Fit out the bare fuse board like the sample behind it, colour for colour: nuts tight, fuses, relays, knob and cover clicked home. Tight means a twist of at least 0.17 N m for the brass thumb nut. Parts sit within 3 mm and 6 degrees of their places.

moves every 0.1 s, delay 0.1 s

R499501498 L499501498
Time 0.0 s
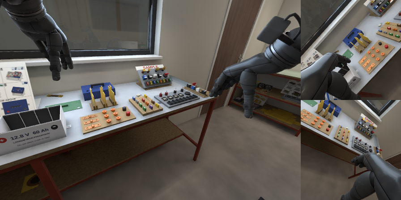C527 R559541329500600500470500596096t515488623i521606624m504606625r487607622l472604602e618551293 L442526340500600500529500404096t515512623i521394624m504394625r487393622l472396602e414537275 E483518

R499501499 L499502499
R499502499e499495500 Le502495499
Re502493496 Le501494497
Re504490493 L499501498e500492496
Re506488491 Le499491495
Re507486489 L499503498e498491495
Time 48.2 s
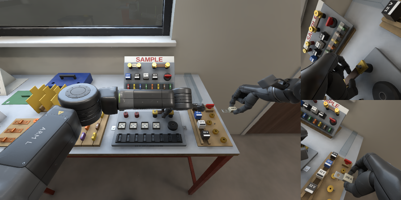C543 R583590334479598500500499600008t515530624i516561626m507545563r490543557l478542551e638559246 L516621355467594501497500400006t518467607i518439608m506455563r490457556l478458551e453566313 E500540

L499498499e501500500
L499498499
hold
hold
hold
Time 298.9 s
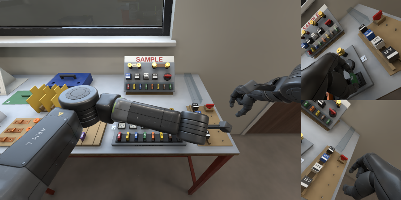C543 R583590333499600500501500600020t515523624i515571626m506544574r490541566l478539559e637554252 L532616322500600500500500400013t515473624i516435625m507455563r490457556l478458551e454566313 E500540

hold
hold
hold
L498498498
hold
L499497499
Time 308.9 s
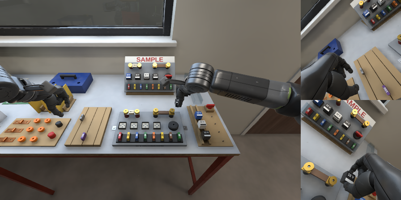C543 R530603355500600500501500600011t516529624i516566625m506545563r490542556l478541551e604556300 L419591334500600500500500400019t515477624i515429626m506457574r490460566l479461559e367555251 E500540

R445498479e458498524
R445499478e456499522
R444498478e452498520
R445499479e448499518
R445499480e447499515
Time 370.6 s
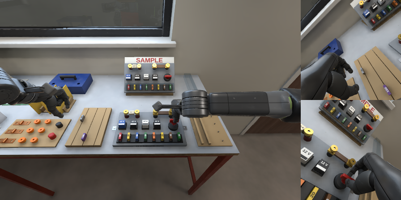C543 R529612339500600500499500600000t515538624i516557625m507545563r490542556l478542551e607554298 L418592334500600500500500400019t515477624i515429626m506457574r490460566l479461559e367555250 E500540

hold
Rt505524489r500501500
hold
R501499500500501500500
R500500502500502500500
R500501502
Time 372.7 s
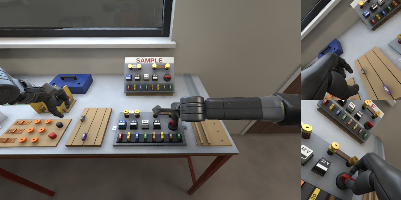C543 R529618341499600501502499600000t515537624i516556624m507545563r490543556l478542551e606558300 L418592334500600501500501400019t515477624i515429626m506457574r490460566l479461559e367555251 E500540

hold
hold
hold
hold
hold
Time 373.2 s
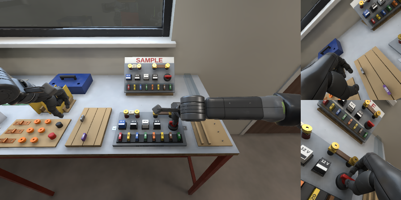C543 R529617340499600500502500600000t515537624i516556625m507545563r490543556l478542551e606558299 L418592334500600500500500400019t515477624i515429626m506457574r490460566l479461559e367555251 E500540

Rt502518494i503485494 L510503503
R501498501t501504499i501496499 L519506506
R501489501t500499500i500501500 L525509507
R502476500t500499500i499501500 L522509506
R504459497500500499500t500499499i500502499 L515506503
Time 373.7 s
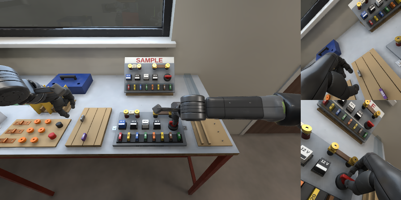C543 R529615340499600500502500600001t515534624i516556625m507545563r490543556l478542551e607556298 L425595336500600500500500400019t515477624i515429626m506457574r490460566l479461559e368556257 E500540

R507451492t500496500i499505500m500500502r500499502l500499501e507471493
R508456489t500494500i499507500m500498504r500497503l500498503
R507467490i499506501m500499507r500498506l501498506
R505483494m500500504r500500504l500500504
Rm500500502r500500503l500500502
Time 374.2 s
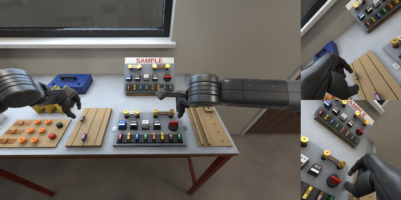C543 R532597337500600500502500600009t515530624i515564625m507543568r490540561l478540555e610547296 L427596337500600500500500400019t515477624i515429626m506457574r490460566l479461559e369556259 E500540

Rm499500502r500500502l500500502
hold
R500499499m500500502r500500502
Rm500500502r500500502l500500502 B503500503
Rm500500502r500500502 B513499512
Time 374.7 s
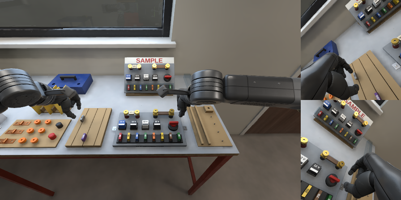C543 R532596337500600500502500600010t515529624i515564625m506543571r490541564l478540557e609546296 L427596336500600500500500400019t515477624i515429626m506457574r490460566l479461559e369556259 E500540

Rm500500502 B527497524
Rm500500502 B540496536
Rl501499501 L502502507499501500500 B550496545
R501502504499499500500 B556496551
L500500500 B557495552
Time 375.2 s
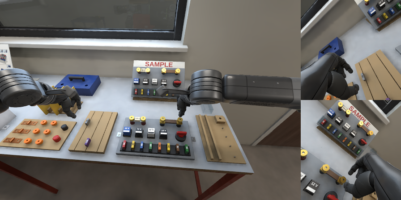C543 R532596337500600500502500600010t515529624i515564625m506543574r490541565l479539559e608547301 L427596337500600500499500400019t515477624i515429626m506457574r490460566l479461559e368556260 E500540

B553496549
B545496541
B534497531
B521498519
hold
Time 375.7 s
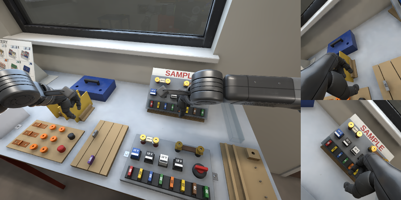C543 R532597336500600499501501600010t515529624i515564625m506543574r490541566l479539560e609546295 L427596335500600500499500400019t515477624i515429626m506457574r490460566l479461559e368556256 E500540

hold
hold
hold
hold
hold
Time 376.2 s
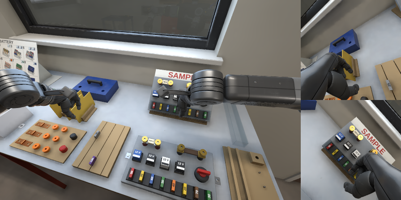C543 R532596337500600500501500600010t515529624i515564625m506543574r490541566l479539560e610546296 L427596337500600500499500400019t515477624i515429626m506457574r490460566l479461559e369556259 E500540

hold
hold
hold
R502492499500496500500t500495500i500505500 Le500505501
R505486501500491500500t500489500i500511500
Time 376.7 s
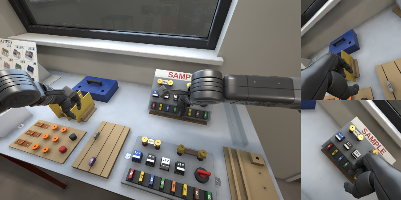C543 R532596337500600500501500600010t515529624i515564625m506543574r490541566l479539560e610546295 L427596336500600500499500400019t515477624i515429626m506457574r490460566l479461559e369557259 E500540

R515482503500485500500t500484500i499516500r500500501
R526482505500481500500t500486500i499514500
R538488506500480501500i500509500
R546494507500479501500
R551498508500479501500
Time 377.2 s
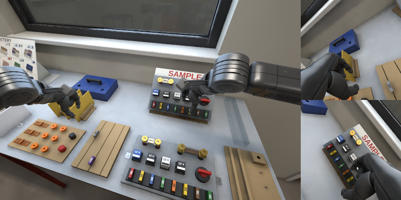C543 R543588338500600500474500597037t515511624i515583625m506543574r490541566l479539560e623547281 L427595336500600500499500400019t515477624i515429626m506457574r490460566l479461559e369556258 E500540

R552499509500479500500
R553499510500479500500
R554500510500479500500
R554501510501478500500
R553502509501478500500
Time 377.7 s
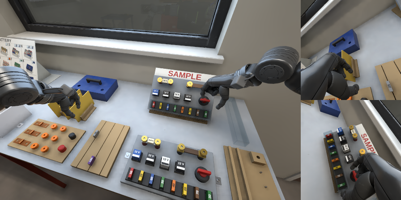C543 R568588343500600499443501582038t515511624i515583625m506543574r490541566l479539560e633553265 L427595336500600500499500400019t515477624i515429626m506457574r490460566l479461559e369556258 E500540

R553501510500478500500e504502491
R553500511500479500500
R553499512500478500500
R551499510501478500500
R544503508500480500500
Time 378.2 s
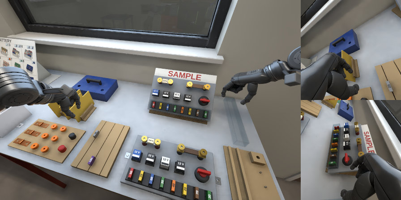C543 R593589348499600499417500556038t515511624i515583625m506543574r490541566l479539560e633554265 L427595336500600500499500400019t515477624i515429626m506457574r490460566l479461559e368556258 E500540

R534508507500483499500
R523516504500487499500
R514520502501491499500
R509524500500495499500
R505524499500496499500e499505503
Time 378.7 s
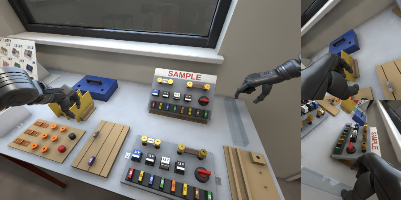C543 R606595351499600500407499536038t515511624i515583625m506543574r490541566l479539560e631557269 L427595336500600500499500400019t515477624i515429626m506457574r490460566l479461559e368556258 E500540

R502524499500496500500e499505503
R501524499500496500500e499505502
R501525500500497500500
R501525500500497500500
R500524499500497500500
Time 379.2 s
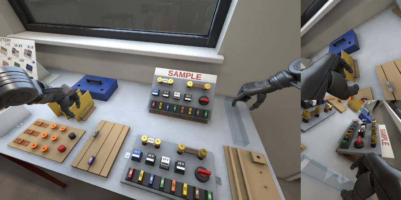C543 R608607351499600499405500531038t515511624i515583625m506543574r490541566l479539560e630560271 L427594336500600500499500400019t515477624i515429626m506457574r490460566l479461559e368556258 E500540

R499522498500497500500
R498517499
R499512499
R499506500
hold
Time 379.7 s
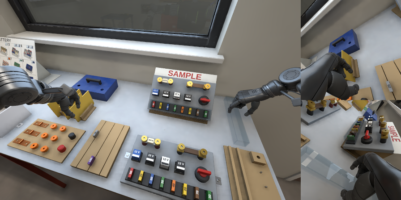C543 R607616350499600499404500527038t515511624i515583625m506543574r490541566l479539560e629563271 L427594336500600500499500400019t515477624i515429626m506457574r490460566l479461559e368556258 E500540

R499499500501499500500
R500498499
hold
hold
hold
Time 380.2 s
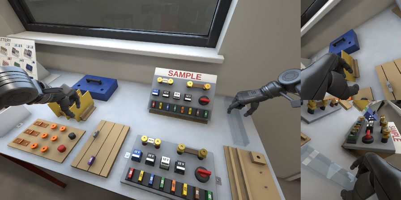C543 R607617350499600500404499527038t515511624i515583625m506543574r490541566l479539560e629563271 L427594336500600500499500400019t515477624i515429626m506457574r490460566l479461559e368556258 E500540

hold
R499499500
hold
hold
R499498499
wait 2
R500504499
R500508499
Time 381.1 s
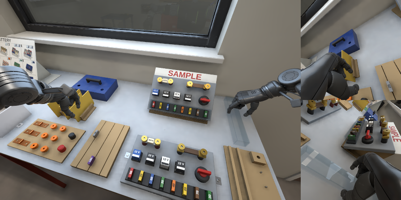C543 R607616351499600500404499527038t515511624i515583625m506543574r490541566l479539560e629563271 L427594336500600500499500400019t515477624i515429626m506457574r490460566l479461559e368556258 E500540

R500511500
R500509500
R500506500
hold
R499499499
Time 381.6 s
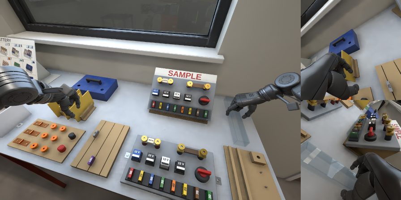C543 R607621351499600500404499527038t515511624i515583625m506543574r490541566l479539560e629564272 L427594336500600500499500400019t515477624i515429626m506457574r490460566l479461559e368556258 E500540

hold
Rt500507500i500494500
Rt500513500i500489500
R500499500t500513500i500488500
Rt500502500i500498500
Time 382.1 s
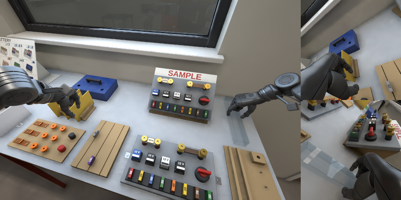C543 R607621351499600500404499527027t515518624i515577626m506543574r490541566l479539560e629564272 L427594336500600500499500400019t515477624i515429626m506457574r490460566l479461559e368556258 E500540

Rt501509498i501490498m500500498r500500498l500501498
Rt502519496i502480496m500500497r500500497l500500497
Rt502524494i503476494m500500497l501500497
Rm500500497r500500497l501500497
Rt502527493i503474493m500500497r500500497
Rm500500497l500500498
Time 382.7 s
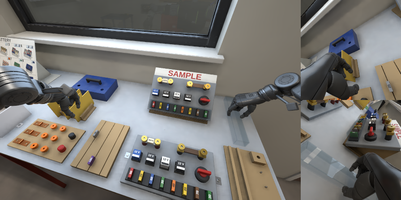C543 R607621351499600500404499527025t515519624i516575625m506543570r490541562l479539556e629564272 L427594336500600500499500400019t515477624i515429626m506457574r490460566l479461559e368556258 E500540

Rm500500497r500500497l500500498
R500498499
R500491499m500500497r499500497l500501498
R500479500500501499500
R500463500500502500500e502485498
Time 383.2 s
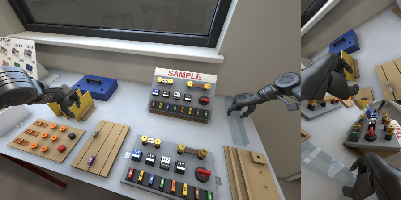C543 R607619351499600500404499527025t515519624i515575625m506543565r490540559l479540553e629563272 L427594336500600500499500400019t515477624i515429626m506457574r490460566l479461559e368556258 E500540

R500448498500503500500m500501498r500501498l500501498
R500439497500504500500
R500435497500504500500
R501435499500504500500m500501499r500502499l500501500
R502434500500504500500e497477504
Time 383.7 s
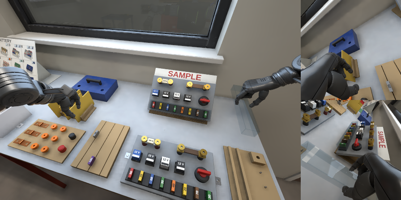C543 R608594351499600500405499532025t515519624i515575625m506544563r490541556l478541551e630555271 L427595336500600500499500400019t515477624i515429626m506457574r490460566l479461559e368556258 E500540

R499434500500505500500
R494435500499505500500
R480446498500507500500
R463463496500512500500
R448481493500517499500
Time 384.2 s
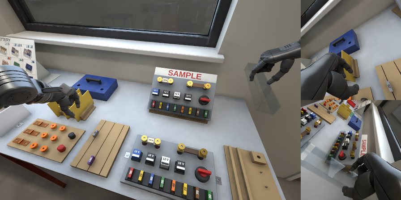C543 R604565350499600500409499541026t515519624i515575625m506545562r490543556l478542551e628545272 L427594336500600500499500400019t515477624i515429626m506457574r490460566l479461559e368556258 E500540

R441492492500518500500e505495489
R439498492500518500500e503496493
R440501493500518501500e499496501
R439502494500518501500e495494507
R436499494500517501500
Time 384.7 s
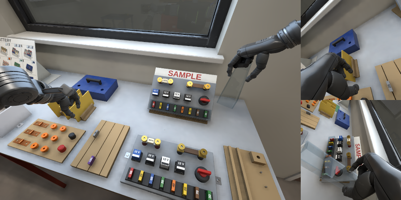C543 R576563348500600500425500566026t515519624i515575625m506545562r490543556l478542551e629543271 L427595336500600500499500400019t515477624i515429626m506457574r490460566l479461559e368556258 E500540

R436498492500517500500
R437499492500518500500
R438500491500518501500
R437499489500518501500e472477527
R436498488500518501500e465472529
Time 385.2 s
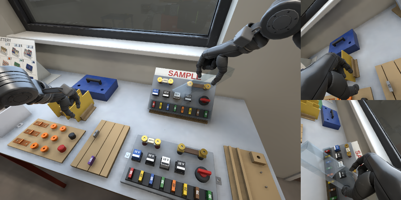C543 R546563344500600499447500585026t515519624i515575625m506545562r490543556l478542551e619536282 L427595336500600500499500400019t515477624i515429626m506457574r490460566l479461559e369556258 E500540

R437498488501518500500
R438500489500518500500
R437500490500518500500
R442503492500518501500e442476526
R451508495501516501500
